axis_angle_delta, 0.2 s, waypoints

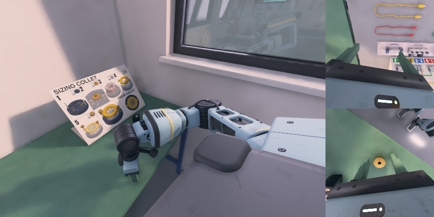R 421 -162 15, 0 0 -100, -83 56 0, 60. L 408 581 307, 0 0 -100, 0 100 0, 110. Base. Head -45 38. Camera 158 -61 541, 56 -56 -62, -71 -71 0

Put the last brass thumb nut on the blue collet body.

right position: 0.0 0.0 0.0; gripper: 2.0
base: 0.0 0.0 0.0
